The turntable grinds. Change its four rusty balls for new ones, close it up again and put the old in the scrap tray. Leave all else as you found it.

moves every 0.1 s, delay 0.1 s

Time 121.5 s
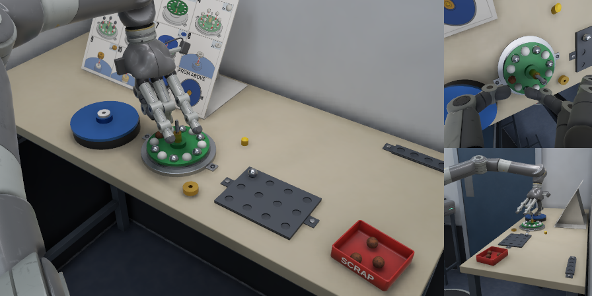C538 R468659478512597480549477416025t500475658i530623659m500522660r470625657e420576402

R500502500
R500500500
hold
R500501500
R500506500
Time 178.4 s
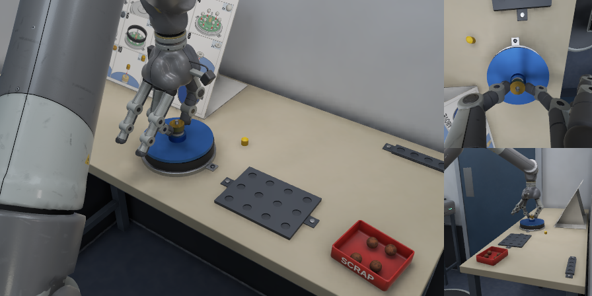C538 R478654471500600500430500429026t500474675i530619662m500523678r470619662e468537385

R500500500500552500500i500494504m500479492r500492506
R500500500500553500500i500498501r500492505
R500500500500554500500r500492505
R501500500500553500500r500492505
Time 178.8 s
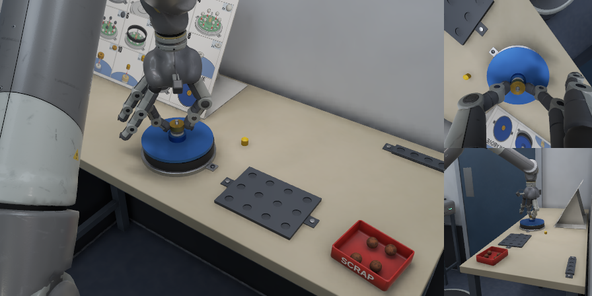C538 R478654471500600500400500498026t500474675i530605672m500522678r470609669e462537386

R501499500500553500500r500492505
R501499500500553500500e481503504
R501500500500553500500
R501499500500553499500
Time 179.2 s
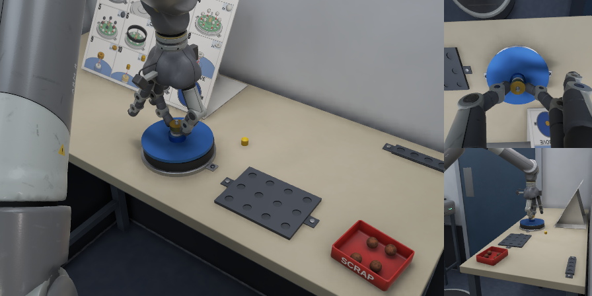C538 R478654471500600500431500573026t500474675i530602674m500523678r470600674e455538387

R501499500500554500500
R501500500500554500500
R501500500500553500500
R501499499500553500500e480507504
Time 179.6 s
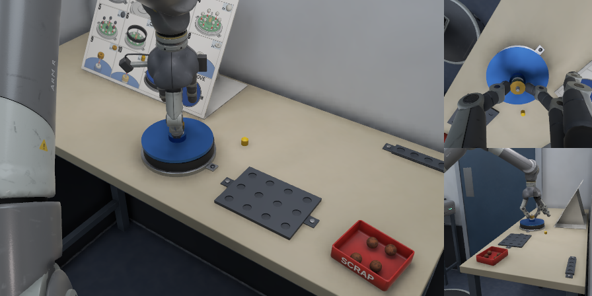C538 R478654471500600500508500600026t500474675i530602674m500523678r470599675e448540389

R501499499500553500500
R500500499500553500500
R500499499500553500500
R500499499499553500500
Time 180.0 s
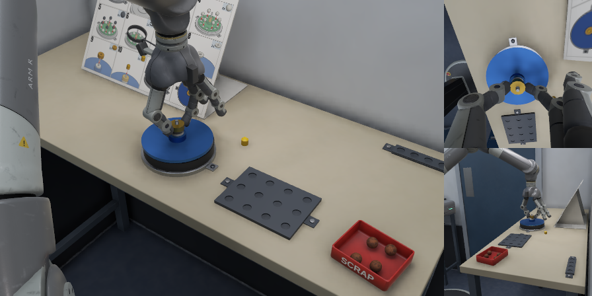C538 R478654471500600500579500562026t500474675i530602674m500523678r470599675e439543390

R500499499500553500500e479513505
R500500499500553500500
R500499499500553500500
R500499499500553500500
